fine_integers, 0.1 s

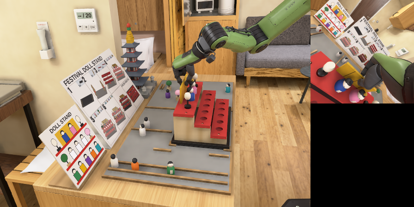R 460 -506 195, -21 -20 -96, 53 -84 6, 0, tips 15 36 124, 16 54 126, 6 45 65, -10 42 57. Base. Camera 1164 154 592, -58 -68 -45, -74 67 -7
45955,-50573,19505,28692,8204,-3833,0,1508,3585,12394,1647,5378,12573,635,4466,6484,-996,4222,5746,0,0,0

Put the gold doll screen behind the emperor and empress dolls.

45957,-50591,19412,28704,8219,-3831,176,1508,3285,12394,1647,5678,12573,634,4470,6478,-991,4144,5819,3,0,5
